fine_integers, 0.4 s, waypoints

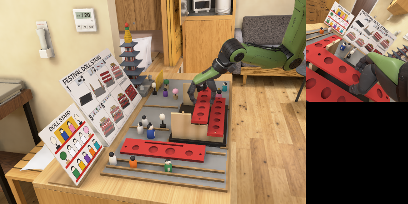R 402 -284 116, 0 0 -100, 88 -47 0, 48, tips 15 14 125, 24 76 125, 7 77 125, -10 43 56. Base. Camera 769 596 592, -17 -88 -45, -97 22 -7
40170,-28418,11608,-26957,-16120,17,4755,1511,1389,12453,2390,7629,12542,691,7658,12520,-1014,4318,5596,0,0,0

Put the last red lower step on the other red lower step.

40158,-28453,10641,-26946,-15961,-15,3305,1867,5581,11156,2168,5382,11948,595,5637,11883,-1013,4326,5598,1,0,-1
